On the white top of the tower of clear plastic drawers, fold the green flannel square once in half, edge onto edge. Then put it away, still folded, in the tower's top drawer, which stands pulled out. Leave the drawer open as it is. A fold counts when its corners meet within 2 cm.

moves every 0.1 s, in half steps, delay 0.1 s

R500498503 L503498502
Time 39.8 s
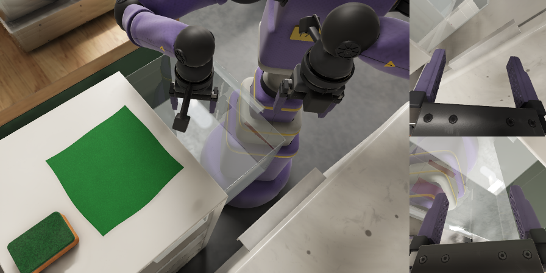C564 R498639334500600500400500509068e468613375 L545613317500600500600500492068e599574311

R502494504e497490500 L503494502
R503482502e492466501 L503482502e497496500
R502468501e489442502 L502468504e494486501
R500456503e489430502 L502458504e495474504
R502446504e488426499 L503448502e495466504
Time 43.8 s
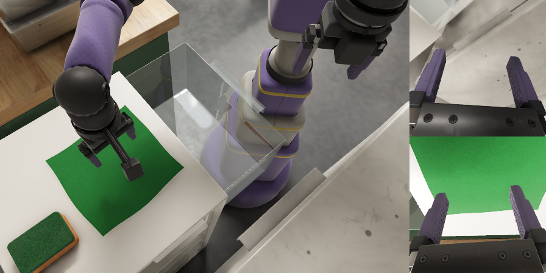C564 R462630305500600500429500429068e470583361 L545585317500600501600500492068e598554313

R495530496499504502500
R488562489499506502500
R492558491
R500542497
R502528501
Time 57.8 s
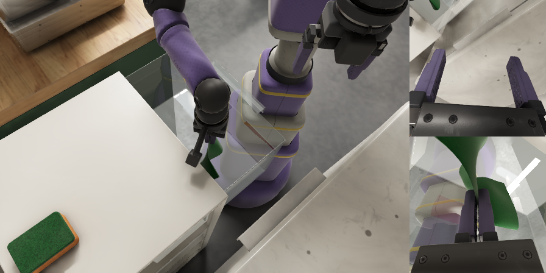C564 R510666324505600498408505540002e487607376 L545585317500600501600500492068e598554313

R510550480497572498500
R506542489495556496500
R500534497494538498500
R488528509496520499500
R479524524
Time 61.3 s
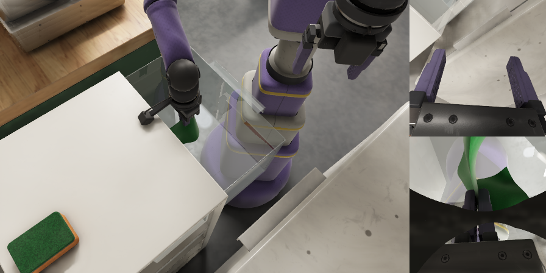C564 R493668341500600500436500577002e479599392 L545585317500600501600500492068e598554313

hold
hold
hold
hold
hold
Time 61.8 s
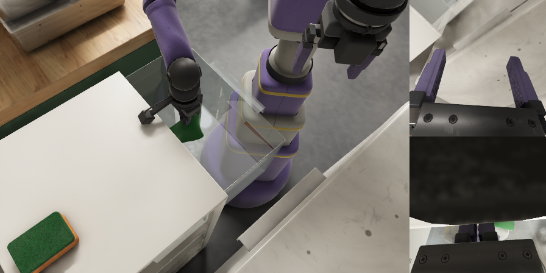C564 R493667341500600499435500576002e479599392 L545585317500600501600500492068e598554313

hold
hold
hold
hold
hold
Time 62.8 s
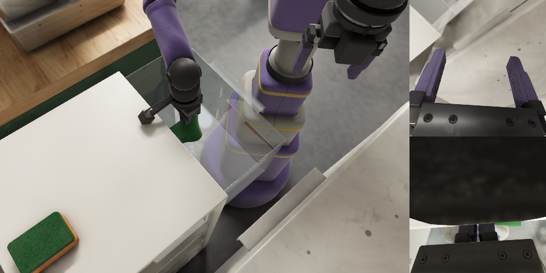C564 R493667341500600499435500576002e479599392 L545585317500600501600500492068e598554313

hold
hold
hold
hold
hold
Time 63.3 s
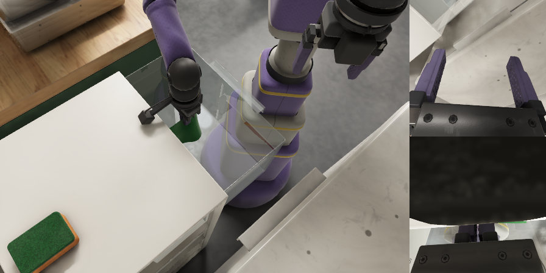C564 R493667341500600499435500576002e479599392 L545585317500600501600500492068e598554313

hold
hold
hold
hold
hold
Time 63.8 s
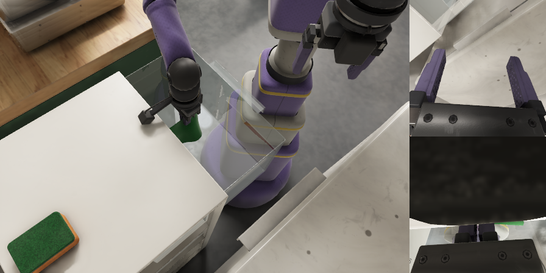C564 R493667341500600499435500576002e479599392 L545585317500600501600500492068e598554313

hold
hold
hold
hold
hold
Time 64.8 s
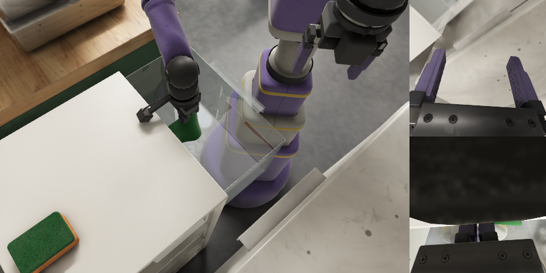C564 R491667344500600499435501576002e477597394 L545585317500600501600500492068e598554313

R458504556e475456523
R461504551
R470504540
R483502522
R496500509
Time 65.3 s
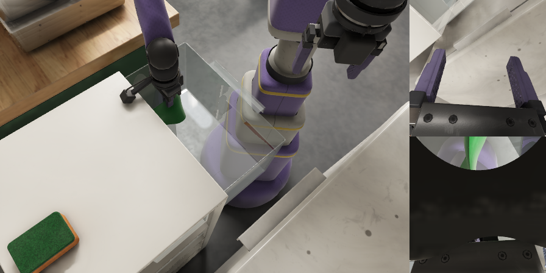C564 R481669355500600499435501576002e473587400 L544585317500600501600500492068e598554313

hold
R502498501
hold
hold
hold
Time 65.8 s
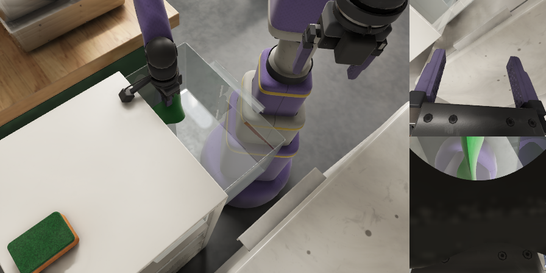C564 R481669355500600499435500576002e473587400 L545585317500600501600500492068e598554313

hold
hold
hold
hold
hold
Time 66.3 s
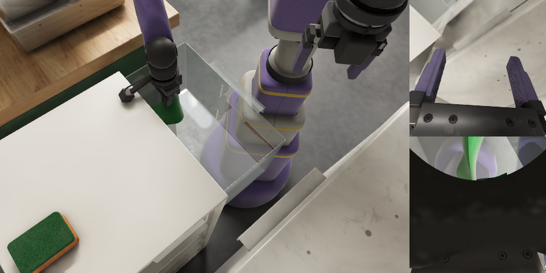C564 R481669355500600499435500576002e473587400 L545585317500600501600500492068e598554313

hold
hold
hold
hold
hold
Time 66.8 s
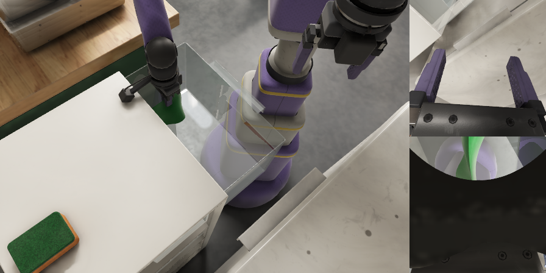C564 R481669355500600499435500576002e473587400 L545585317500600501600500492068e598554313

hold
hold
hold
hold
hold
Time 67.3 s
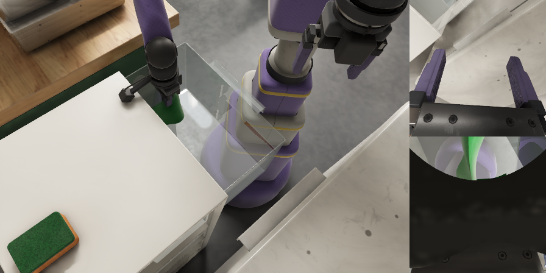C564 R481669355500600499435500576002e473587400 L545585317500600501600500492068e598554313

hold
hold
hold
hold
hold
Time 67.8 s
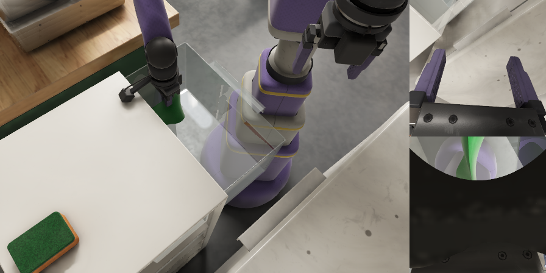C564 R481669355500600499435500576002e473587400 L545585317500600501600500492068e598554313

hold
hold
hold
hold
R509510494502500501500
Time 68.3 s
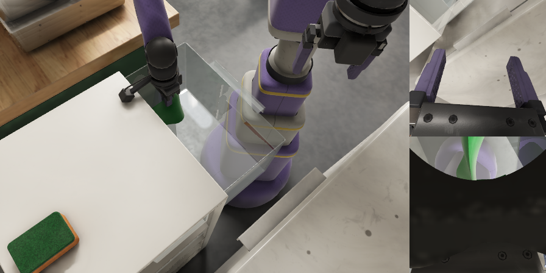C564 R481669355500600499435500576002e473587400 L545585317500600501600500492068e598554313

R518522483503500502500
R526520472503500502500
R533514467503500502500
R536512462502500504500
R537514458502500504500
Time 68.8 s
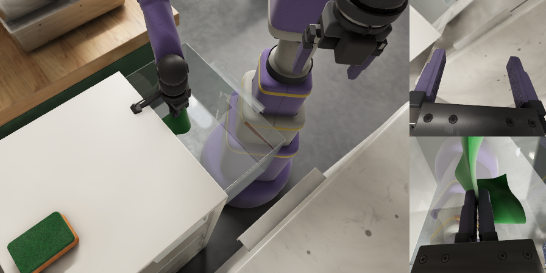C564 R488674347497600503436496576002e479599394 L545585317500600501600500492068e598554313

R537516458503500502500
R536518459503500502500
R538522461503500502500
R538526461503500502500
R536528462502500504500
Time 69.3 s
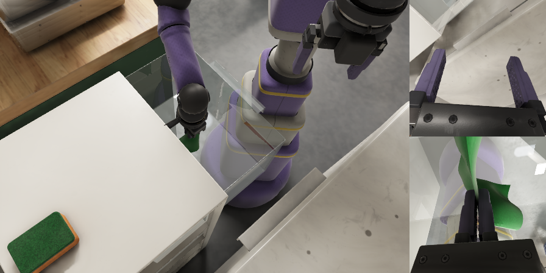C564 R498681335495600507436492576002e489609382 L545585317500600500600500492068e598554313

R534532463502500504500
R532534464504500505500
R530536467505500506500
R527536471508500506500
R525536474510500507500
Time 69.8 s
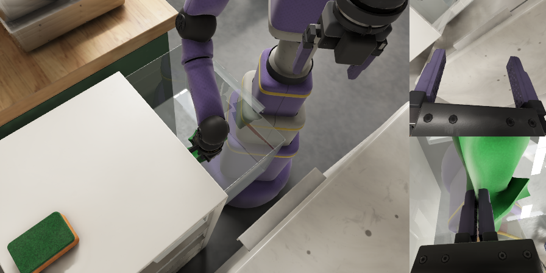C564 R506692325490599512436484575002e502614366 L545585317500600500600500492068e598554313

R519530482508500509500
R513522490508500509500
R508510496505500506500
hold
R500498503500500500500
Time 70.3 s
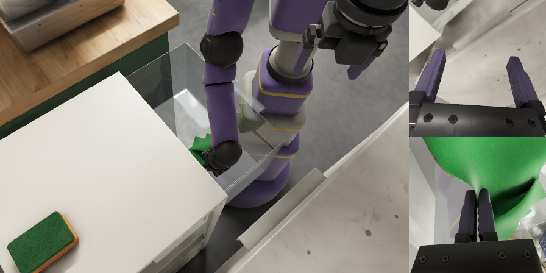C564 R509697322484597518438476574002e512613355 L545585317500600501600500492068e597554313

hold
hold
hold
hold
hold
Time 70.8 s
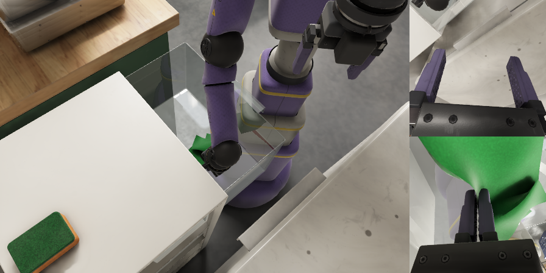C564 R509697322484597518437476574002e512613355 L545585317500600501600500492068e597554313

R503482502494500495500
R504464501487500490500
R504448498486504489500
R506436495486508489500
R510428493486514489500
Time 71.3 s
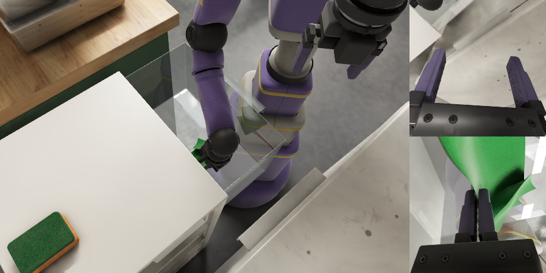C564 R510687321493599508438489578002e503614366 L544585317500600501600500492068e598554313

R513428490487520490500
R515432487489528492500
R517440485492534494500
R518456486494536498500
R518472486497532500500e511502486
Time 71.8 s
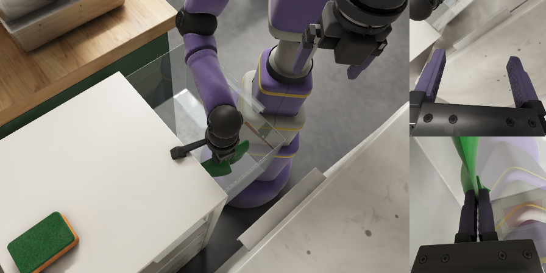C564 R514670317500600499461500592002e500615371 L545585317500600501600500492068e598554313

R510484493500518500500
hold
R502498501
hold
hold
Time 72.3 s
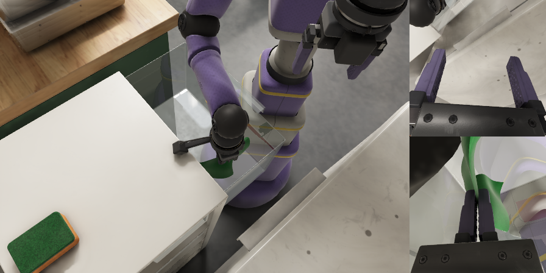C564 R515668316500600500468500595002e501614370 L544585317500600501600500492068e598554313

hold
hold
hold
hold
hold
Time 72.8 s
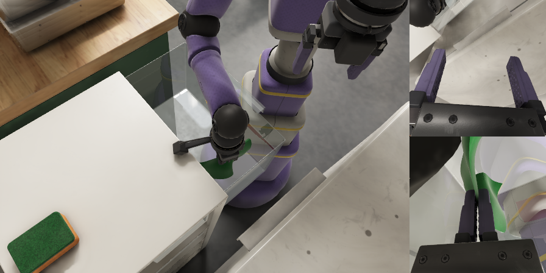C564 R515668316500600500468500595002e501614370 L545585317500600501600500492068e598554313

hold
hold
hold
hold
hold
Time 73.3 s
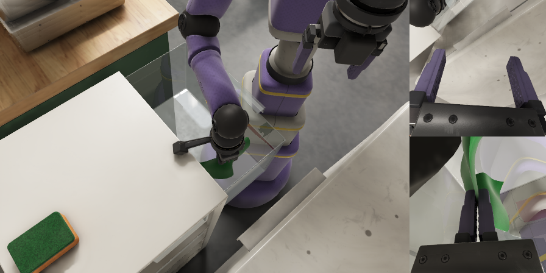C564 R515668316500600500468500595002e501614370 L545585317500600501600500492068e598554313

hold
hold
hold
hold
R497508508
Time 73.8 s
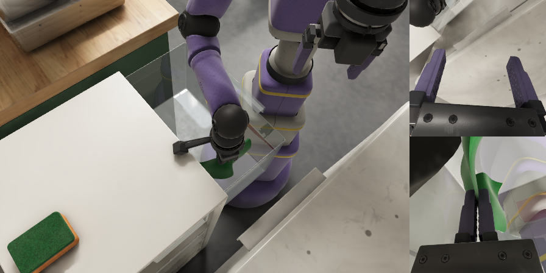C564 R515668316500600500468500595002e501614370 L545585317500600501600500492068e598554313

R491518516500498500500
R482518524497494500500
R473512532496490499500
R469508537498490499500
R468510539500488500500
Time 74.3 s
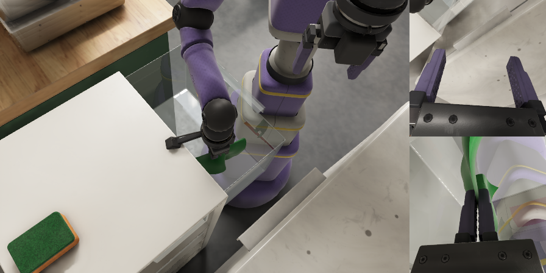C564 R509672322501600498462502593002e496613377 L544585317500600501600500492068e598554313

R465512539498484499500
R462512539497482500500
R464514541496482499500
R466518542497484498500
R466522545497482498500
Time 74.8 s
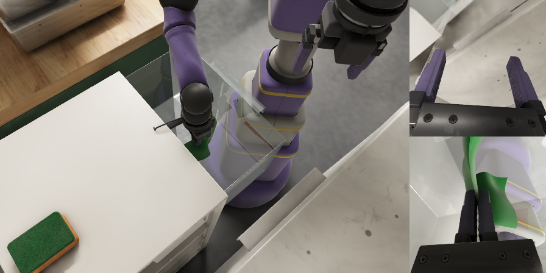C564 R499677333503600496448505585002e488608387 L544585317500600501600500492068e598554313

R466528545496482499500
R467534543496484499500
R468536541497486498500
R471538538495490496500
R475540533494494495500
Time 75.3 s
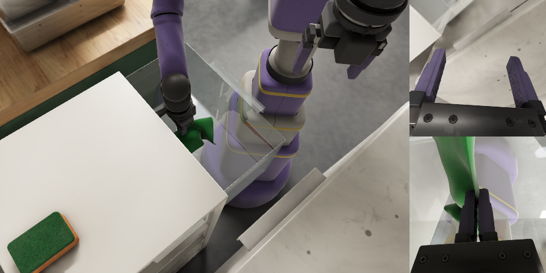C564 R489687344506599492436510577002e485605392 L545585317500600501600500492068e598554313

R478538529494498495500
R483534525492500494500
R488530519490500493500
R492524514492500494500
R497512508495500496500
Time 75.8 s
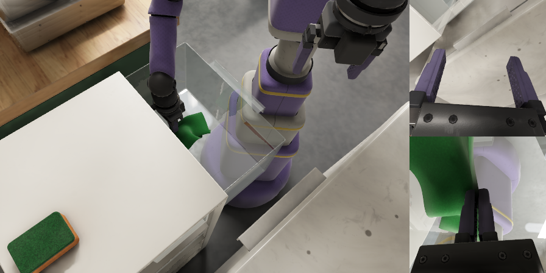C564 R484697350513598485437520575002e487606391 L545585317500600501600500492068e598554313

hold
hold
hold
hold
R503482500502500504500
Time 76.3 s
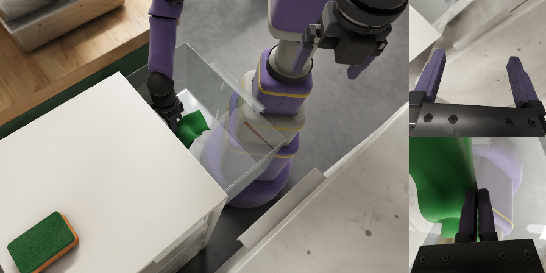C564 R484697350513598484437521575002e487606391 L545585317500600501600500492068e598554313

R504464498505500506500
R510448497510500507500
R512436494513500510500
R516426489514496511500
R518420486514490511500
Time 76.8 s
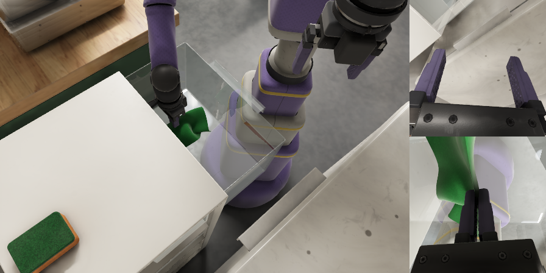C564 R486682348505600494435508575002e481600395 L545585317500600501600500492068e598554313

R522414484510480510500
R528412486507472508500
R543414493505464504500
R556416495502458501500
R559418495500458500500
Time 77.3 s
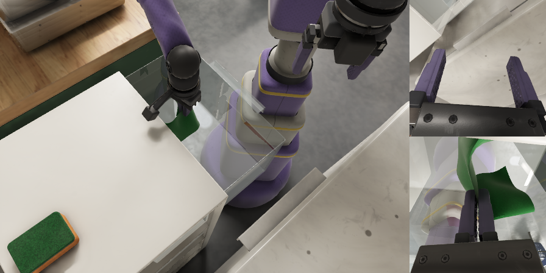C564 R496659345499600499416500554002e474592393 L544585317500600501600500492068e598554313

R556418490501462498500
R550416480501474498500
R542412472501486498500
R537410465501500498500e504514432
R533410460500510500500e502502416
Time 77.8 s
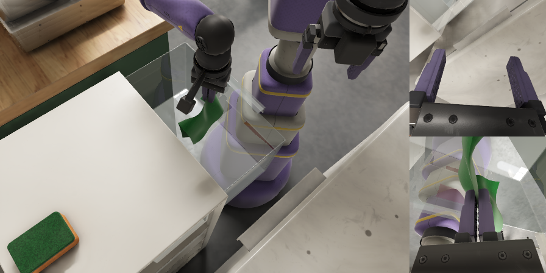C564 R508635338500600499407500538002e473593381 L545585317500600501600500492068e598554313

R525414454500522500500e502490408
R514418445500532500500e505480408
R498432433500542500500e503470417
R484448422500550500500e502462431
R472468415500552500500e498456446
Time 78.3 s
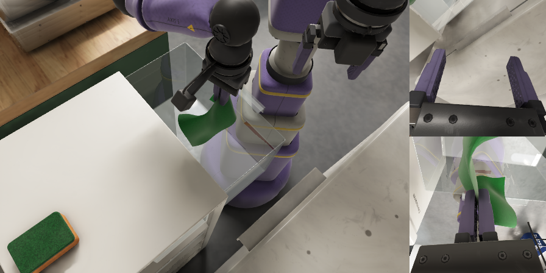C564 R510615321500600500425500566002e473587358 L545585317500600500600500492068e598554313

R461484412497550500500e500460457
R455496418497544500500e502466464
R456502429497534500500e506474469
R473500459496520502500e506486479
hold
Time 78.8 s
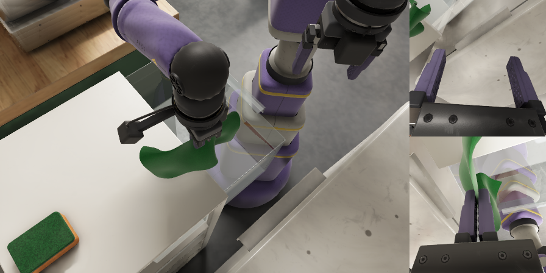C564 R499614301500600500452500588002e474579350 L544585317500600501600500492068e598554313

R502498501
hold
hold
hold
hold
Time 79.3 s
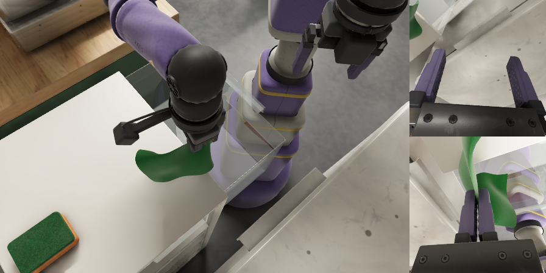C564 R499614301500600499453500588002e474579350 L545585317500600501600500492068e598554313

hold
hold
hold
hold
hold
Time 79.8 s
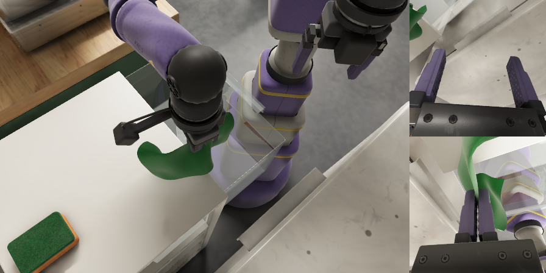C564 R499614301500600499453500588002e474579350 L545585317500600501600500492068e598554313

hold
hold
hold
hold
hold
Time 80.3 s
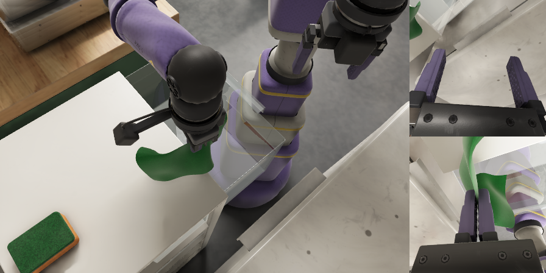C564 R499614301500600499453500588002e474579350 L545585317500600501600500492068e598554313

hold
hold
hold
hold
hold
